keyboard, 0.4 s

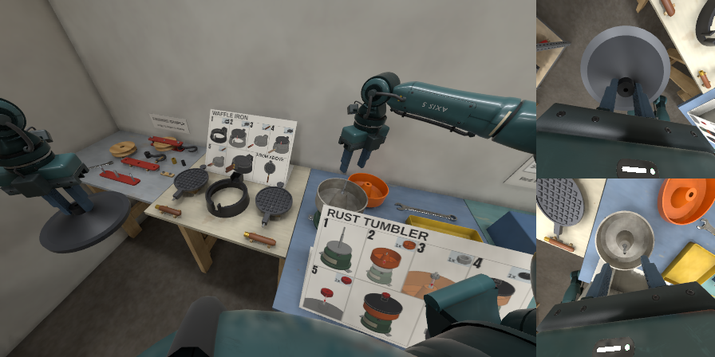R 246 337 447, 0 100 0, 93 0 35, 52. L -422 326 281, 0 100 1, 96 0 27, 27. Base. Head -16 41. Camera 616, 0 66 76, 100 0 0

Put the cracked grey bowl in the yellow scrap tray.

R> a1 f74 w2 L> x26
